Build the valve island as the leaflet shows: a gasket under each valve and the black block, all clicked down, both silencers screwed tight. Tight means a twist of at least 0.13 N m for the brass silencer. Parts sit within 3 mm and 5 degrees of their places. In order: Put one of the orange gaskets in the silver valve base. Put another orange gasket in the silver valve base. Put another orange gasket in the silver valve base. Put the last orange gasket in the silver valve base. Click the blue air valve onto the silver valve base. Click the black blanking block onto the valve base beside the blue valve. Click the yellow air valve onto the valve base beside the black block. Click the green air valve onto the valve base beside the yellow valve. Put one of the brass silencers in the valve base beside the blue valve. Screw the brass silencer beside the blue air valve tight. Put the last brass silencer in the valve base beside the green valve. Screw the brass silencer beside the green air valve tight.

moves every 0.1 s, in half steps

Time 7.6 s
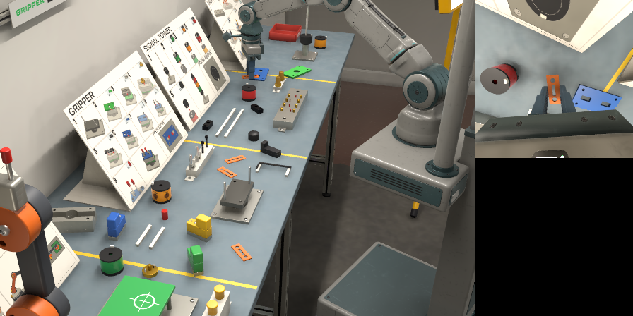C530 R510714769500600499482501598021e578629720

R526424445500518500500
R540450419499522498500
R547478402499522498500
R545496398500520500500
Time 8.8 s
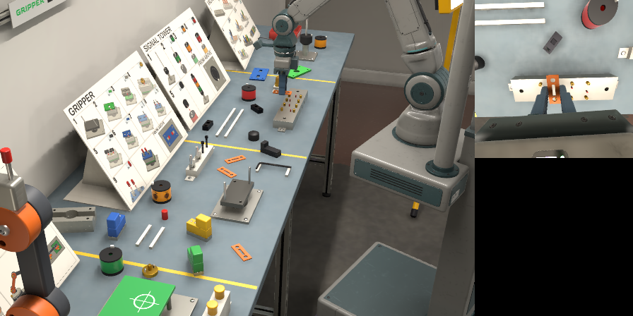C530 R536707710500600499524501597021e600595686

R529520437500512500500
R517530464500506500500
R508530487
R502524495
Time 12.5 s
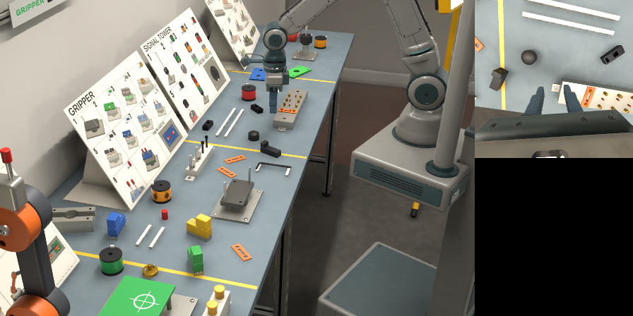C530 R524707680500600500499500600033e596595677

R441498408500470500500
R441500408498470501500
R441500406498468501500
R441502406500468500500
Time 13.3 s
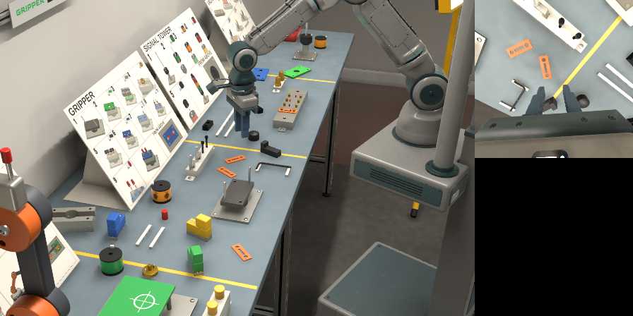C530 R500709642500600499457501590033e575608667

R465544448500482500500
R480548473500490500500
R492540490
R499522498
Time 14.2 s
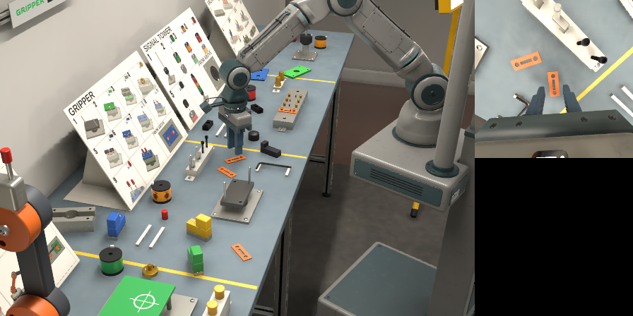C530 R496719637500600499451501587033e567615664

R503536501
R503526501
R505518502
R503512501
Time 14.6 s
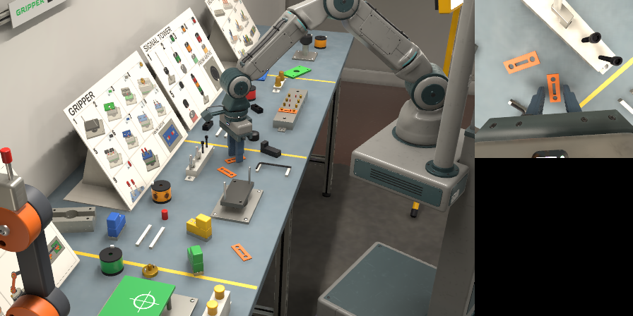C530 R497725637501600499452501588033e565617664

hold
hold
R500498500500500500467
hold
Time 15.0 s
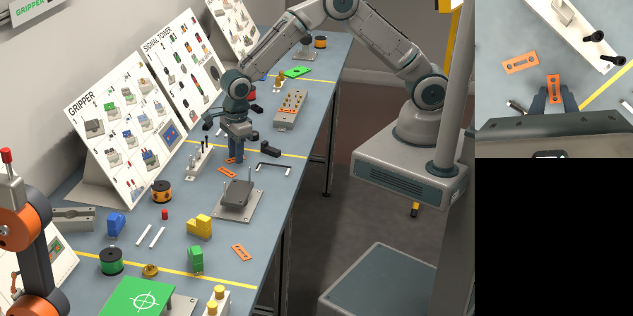C530 R497726637501600499452501588021e565618664

hold
R500500500
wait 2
R500476500
R501450502
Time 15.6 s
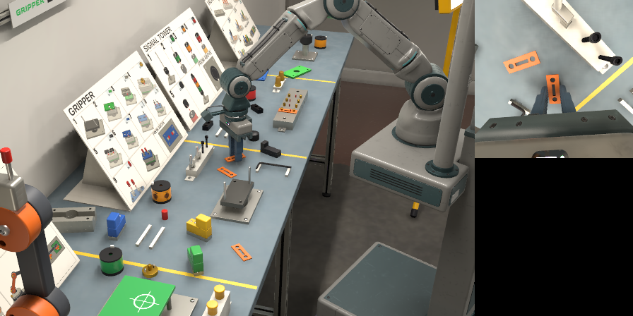C530 R497723637500600499452501588021e565617664

R508420512500508500500
R518410528500516500500
R533424554500526500500
R548450579500530500500
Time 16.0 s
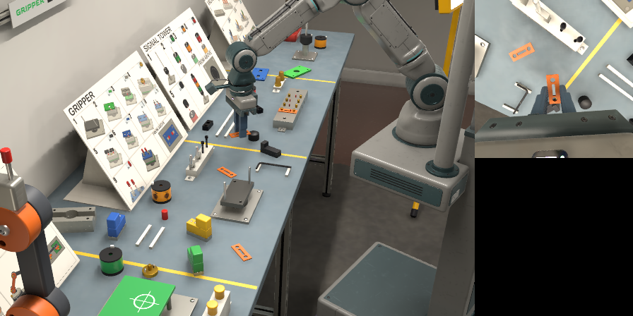C530 R502707645500600499464500593021e575608666

R558478594499530498500
R560494596499530498500
R558502596500528500500
R559502598500528500500
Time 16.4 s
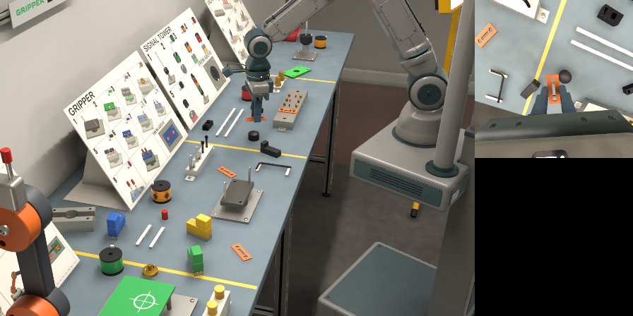C530 R512706662500600499482501598021e586600673

R560500600500526500500
R561502598499526498500
R561502598501528497500
R561502598502528499500
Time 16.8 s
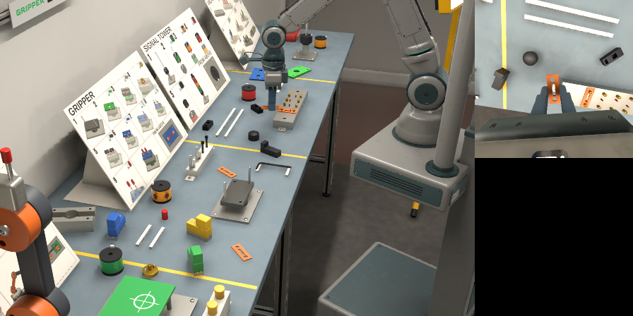C530 R526706685500600499504501600021e596595678

R560502600500528500500
R558502601500526500500
R554504596500526500500
R550508584502524499500
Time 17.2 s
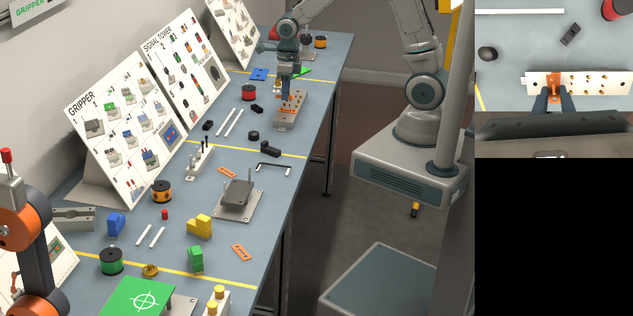C530 R538707704499600499522501597021e603593682

R537522559500518500500
R523534537500510500500
R510534518
R504526507
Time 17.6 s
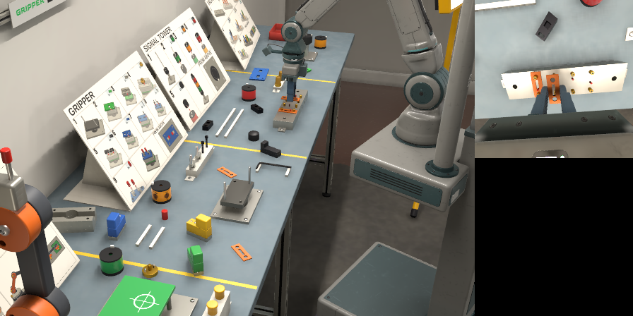C530 R543713711499600499528501596021e602594685

R503516501
R500510500
R500504500
R500502500
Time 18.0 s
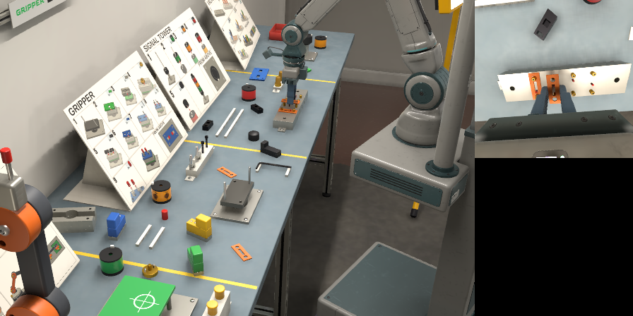C530 R543715711499600499528501596021e601595686

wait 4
R499500498
hold
hold
hold
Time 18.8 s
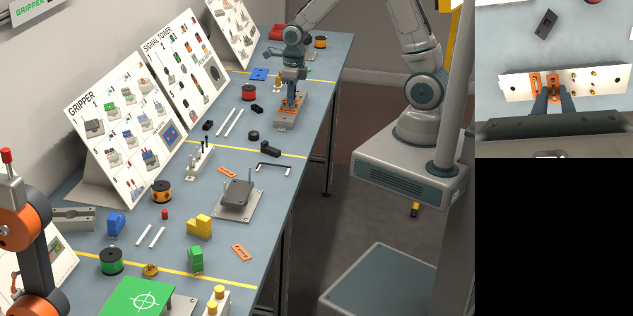C530 R543715711499600499528501596021e601595686

R501506502
R499510504
R500510506
R501508504
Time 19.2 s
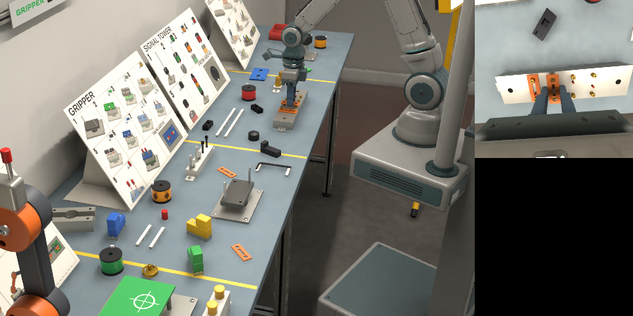C530 R543716712499600499528501596021e600595687

R501506502500498500500
R500508500499496498500
R500510500499502498500
R500512500502508499500
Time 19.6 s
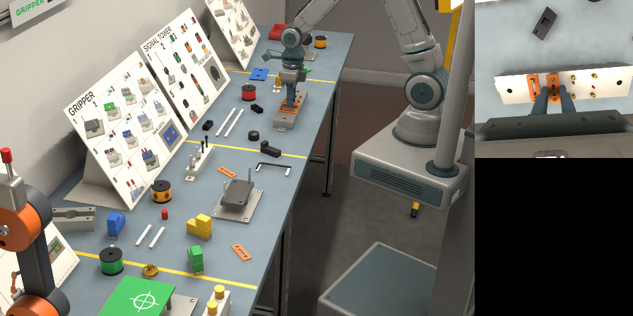C530 R543718712500600498529501596021e599596687

R500512500503506501500
R501506502501498502500
hold
hold
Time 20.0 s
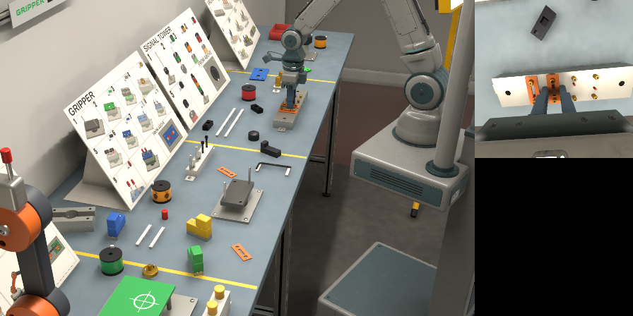C530 R543719712499600499529501596021e598596688

R500500500
hold
R500500500500500500514
R500500500500500500511
hold
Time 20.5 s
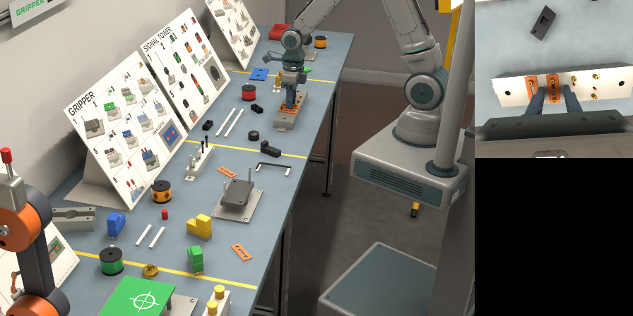C530 R543719712500600499529501596032e598596688

hold
R500498500
R500488500
R497474499
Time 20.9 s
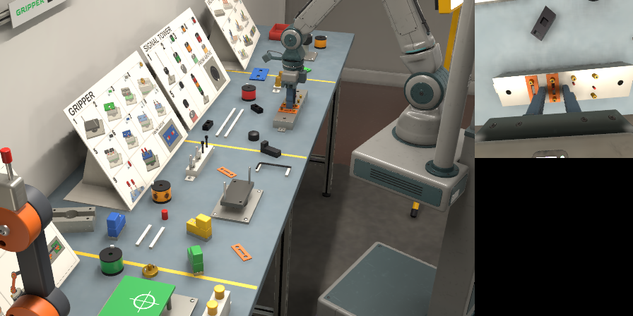C530 R543717712500600499529501596032e599596687

R493452486500504500500
R483438468500508500500
R467450440500512500500
R453476419500514500500
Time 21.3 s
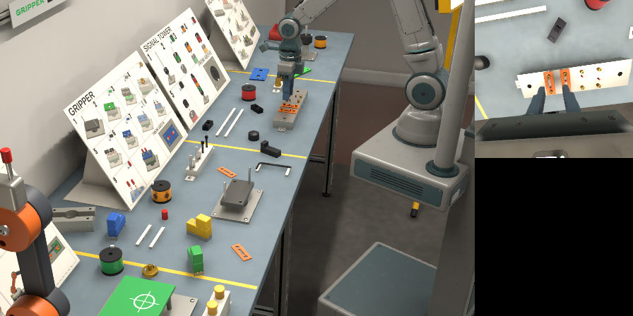C530 R538707703499600499535501594032e603593682

R445494407500516500500
R446498402499516498500
R445498400500516500500
R445500400500516500500
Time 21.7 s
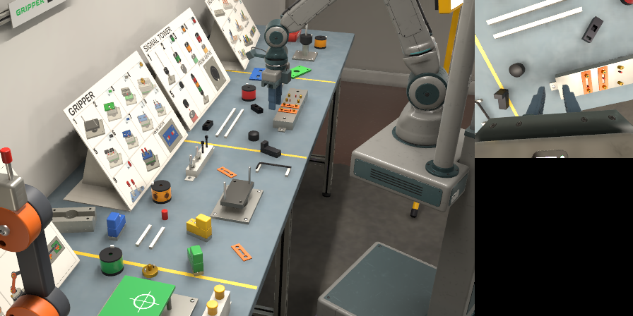C530 R526707683500600500545500589032e597595676

R447498400498516501500
R447498402498514501504
R448500404500514500500
R448502404500516500497
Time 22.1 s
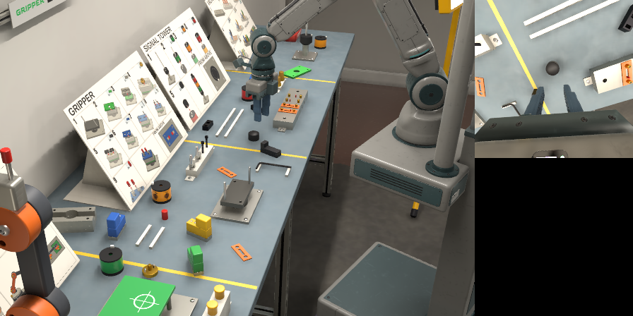C530 R516706663500600500555500584036e589598669

R449500406500516500500
R447498406499516503500
R444498405499516503500
R444500403500516500500
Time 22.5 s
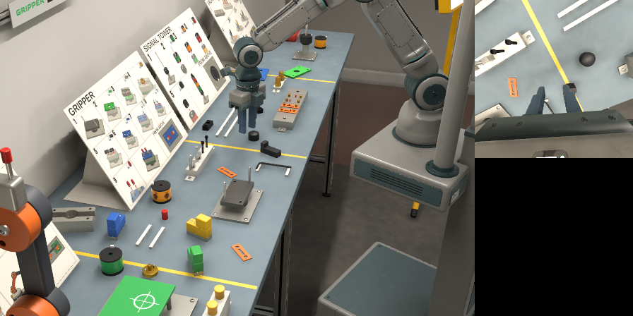C530 R505706643500600499564501577033e580604661

R444500403500514500500
R446500404500514500500
R451500413498514501500
R457502424498514501500
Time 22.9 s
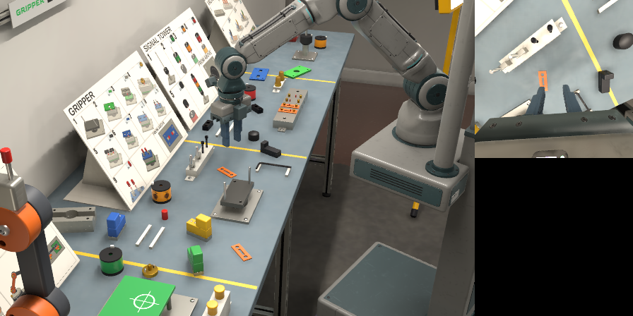C530 R494706624500600499572500570033e571613651

R469510447
R483518470501504502500
R492514488
hold
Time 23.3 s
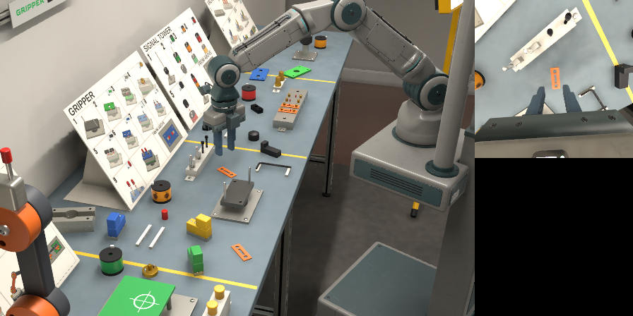C530 R490709618500600500574501567033e567618647

R500500500
hold
hold
hold
R503522501
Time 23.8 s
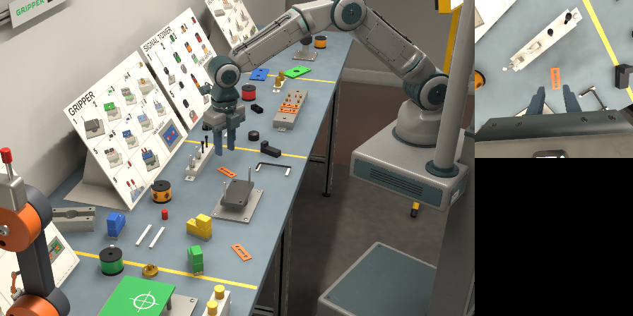C530 R490709618499600499574501567033e567618647

R505544502
R505562502
R503562503
R503552503
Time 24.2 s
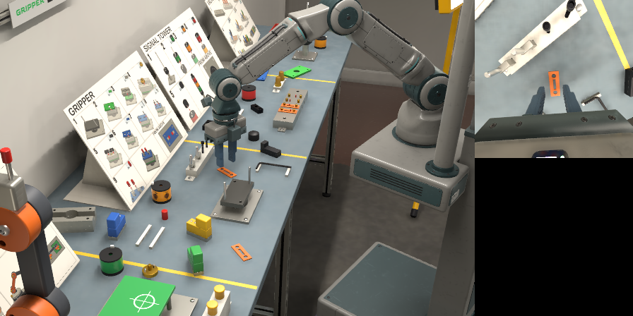C530 R491720619500600500574501567033e564621646

R501538502
R500522500
R500512500
R500506500
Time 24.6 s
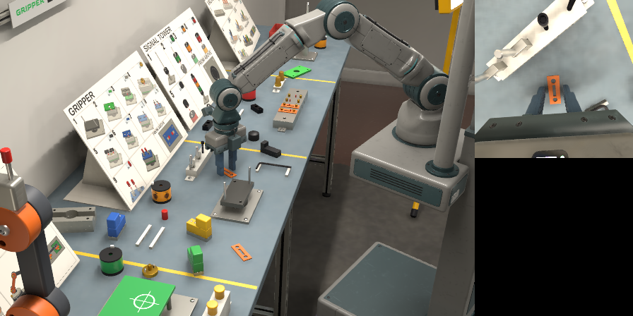C530 R491725619499600499574501567033e563624646

hold
hold
R501498502500500500467
hold
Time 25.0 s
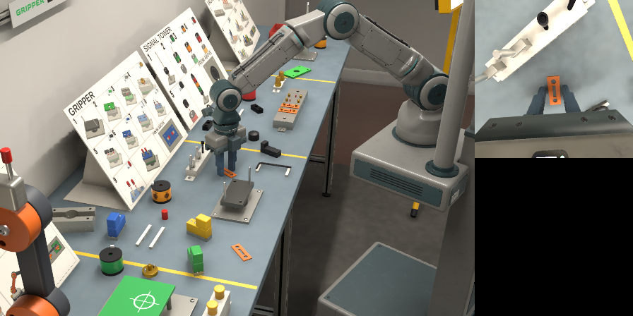C530 R491726619499600500574501567021e563624646

R500500500
hold
hold
hold
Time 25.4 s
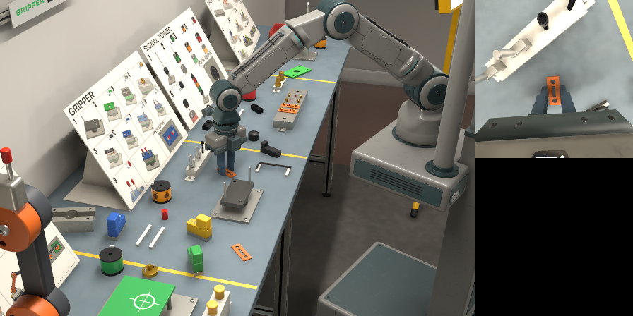C530 R491726619499600500574501567021e563624645

R500476500
R503448501
R508416510500496500500
R515404525500492500500
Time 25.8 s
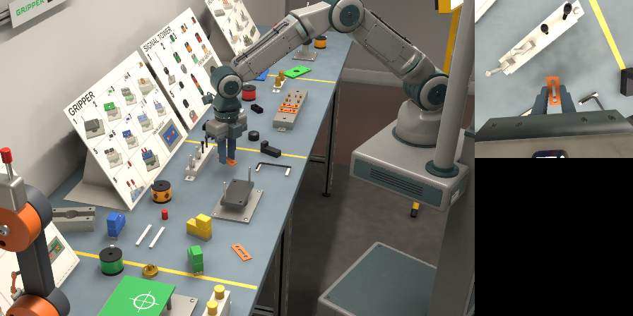C530 R492714620499600499573501569021e566620647

R531420553500486500500
R545450582499484498500
R552478603499484498500
R552494609499484498500
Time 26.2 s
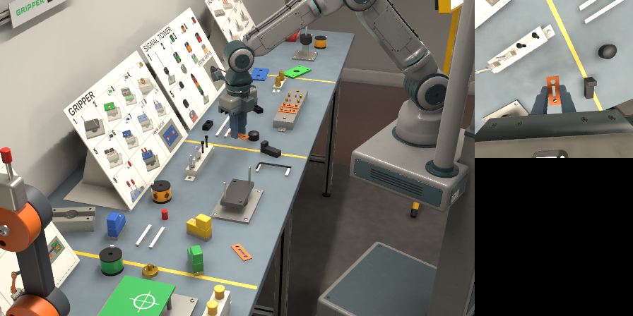C530 R501705637499600499565501576021e575608656

R554502608500484500500
R554502608502484499500
R555500606502486499500
R557500605500486500500
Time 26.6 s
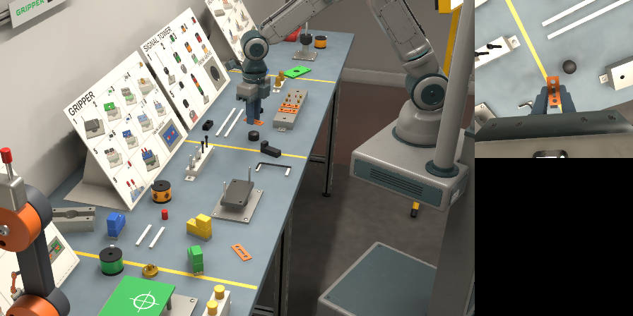C530 R512705659499600499556501583021e585601666

R557500605500486500500
R558502607500484500500
R555506606501484497500
R553506605501486497500
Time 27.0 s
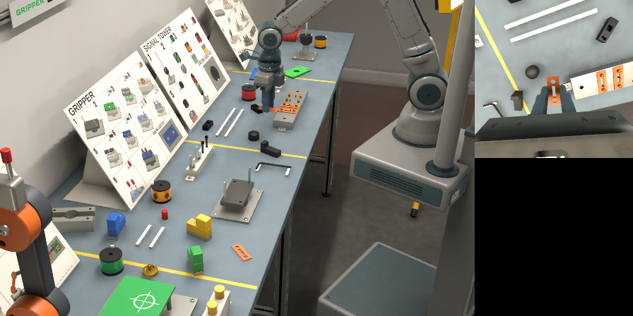C530 R522706678499600499548501588021e594596674

R553504605500486500500
R556502601500486500500
R558502603500486500500
R556504601502486499500
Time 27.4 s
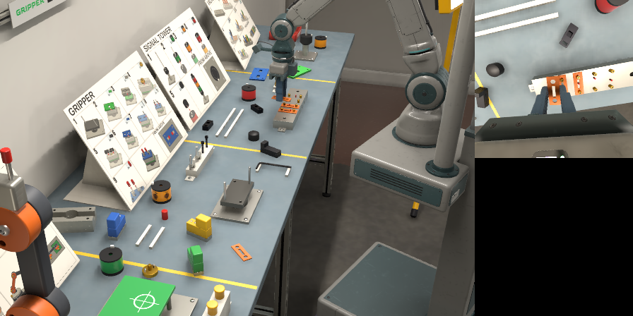C530 R535707702500600499537501593021e600594681

R553506600502486499500
R549510595500486500500
R537522572500490500500
R522532545500494500500
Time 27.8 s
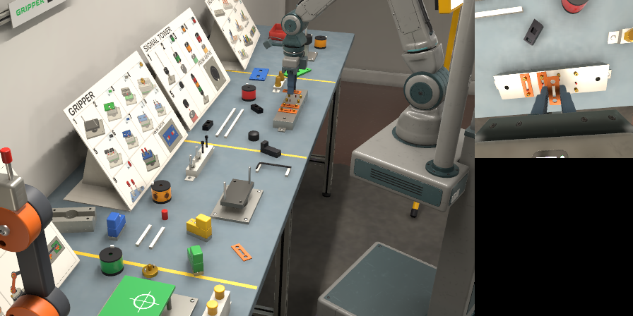C530 R544710719500600499529501596021e603594687

R511532520
R505524509
R503518503
R501512502
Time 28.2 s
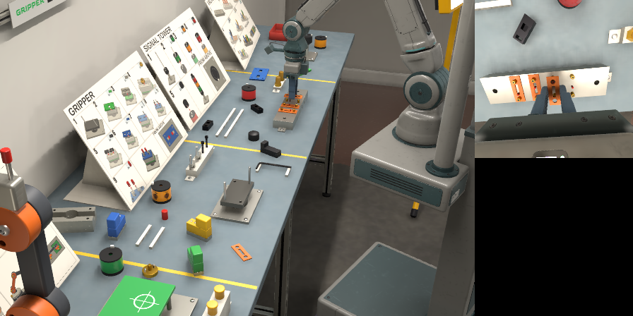C530 R545715721500600499529501596021e601596690

R500506500
hold
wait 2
R498504501502498499500
R498508501
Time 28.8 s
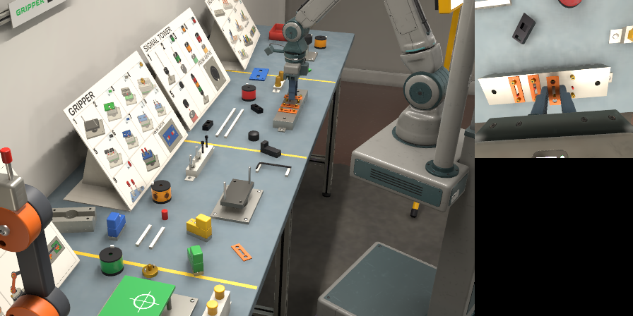C530 R545716721500600499528501596021e600596690

R498510501
R500508500
R500508500500496500500
R500508500
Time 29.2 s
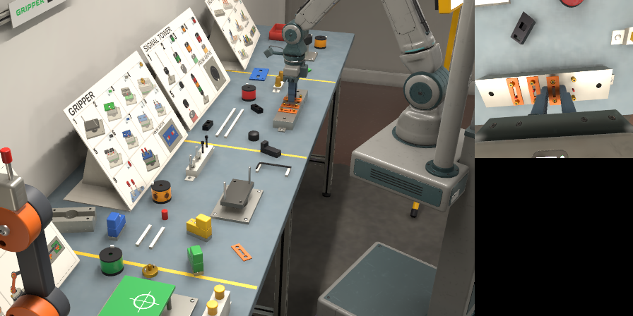C530 R544717721500600500527500596021e599597691

R500506500500502500500
R500506500500508500500
hold
R500504500500498500500
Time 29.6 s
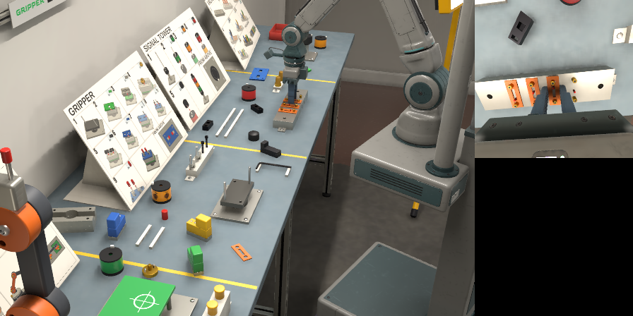C530 R544719721500600500529500596021e598597691

hold
hold
hold
R500500500500500500514
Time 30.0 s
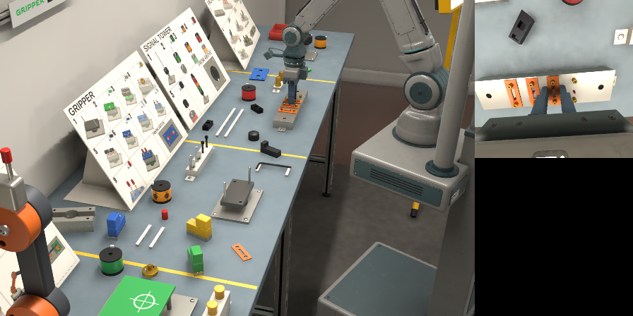C530 R544719721500600500528500596021e598597691

R500500500500500500511
hold
hold
R500492500
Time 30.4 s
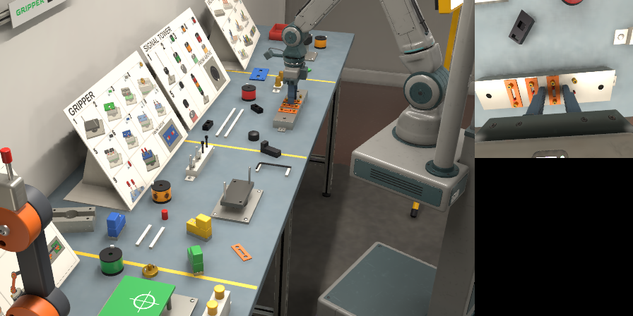C530 R544719721500600500528500596032e598597691

R501480502
R501462510500498500500
R500442523500492500500
R500440549500484500500
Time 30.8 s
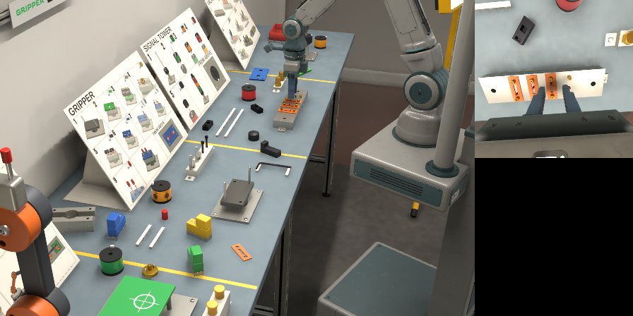C530 R544714722500600500527500596032e602595690

R499456578500478500500
R501478601499478498500
R502488611499478498500
R504488611500476500500
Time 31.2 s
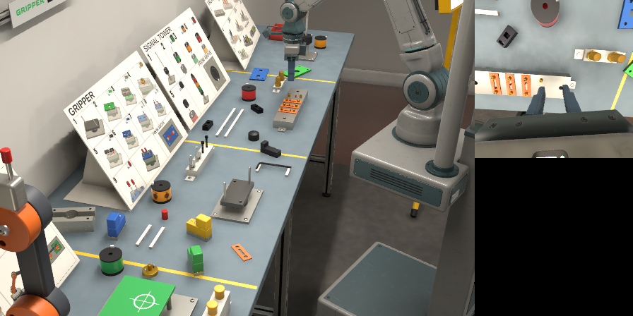C530 R544705742501600499510501599032e602597697

R504490611500476500500
R502492611500476500504
R500492612500478500500
R503488613501478502500
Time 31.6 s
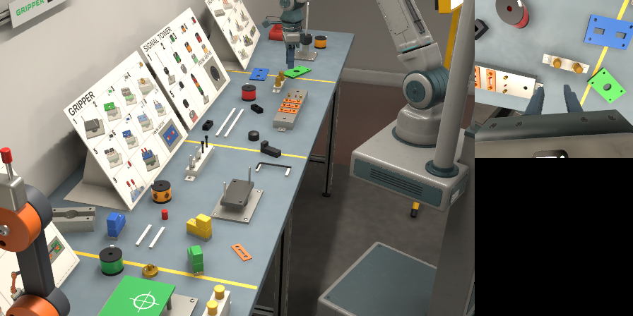C530 R545703765501600499493501600036e600604710

R503488613503478501497
R502488611502476499500
R499490608500476500500
R501490603500478500500
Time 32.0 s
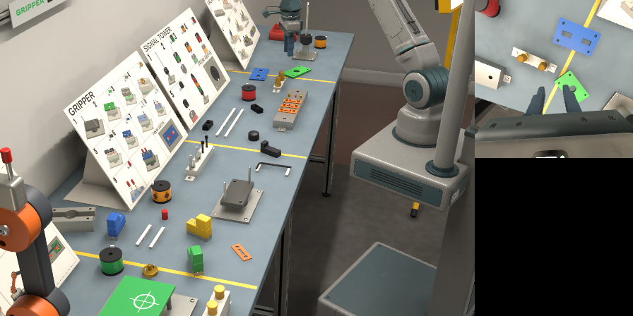C530 R545700788501600499477501597033e599615723

R503492596502480499500
R503494577502484499500
R502496554501488502504
R500498532
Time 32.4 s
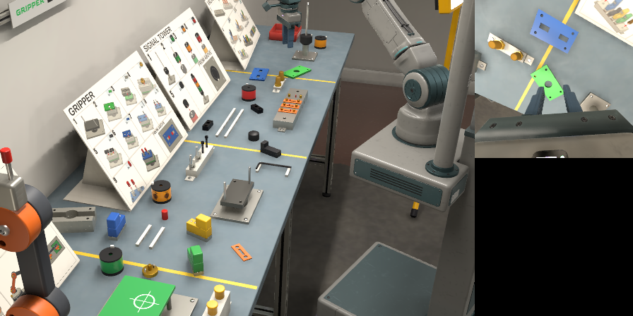C530 R545699804501600499465501594037e597627733

R501498515500498500497
hold
hold
hold
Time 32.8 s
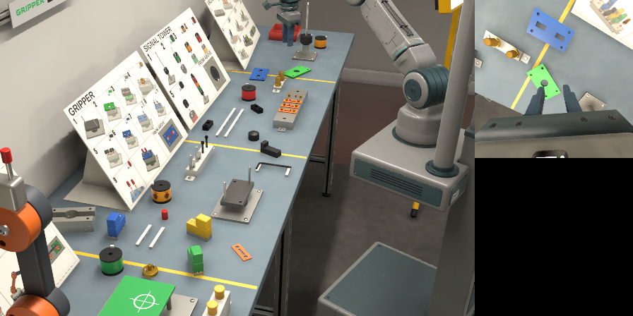C530 R545699806501600499464501593034e596629735

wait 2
B500500501
B500500506
B501500513
B502500521
